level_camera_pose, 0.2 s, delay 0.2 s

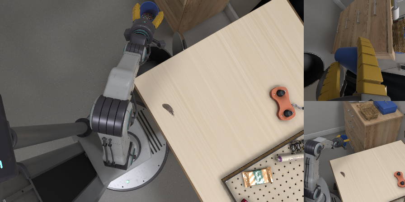R -14 807 404, 16 56 81, 24 -82 52, 81. Camera 1554, 0 100 8, 100 0 0
R497702351516556581524418552081

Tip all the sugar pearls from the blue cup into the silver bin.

R497708351516556581561430536067
